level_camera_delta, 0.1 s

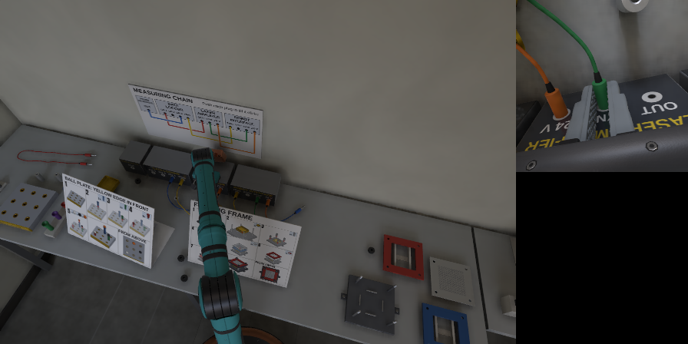R -209 1211 744, 0 100 -1, -97 0 26, 13. Base. Camera 1268, 1 82 57, 100 -1 0

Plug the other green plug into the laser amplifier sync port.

R501500506502500500487
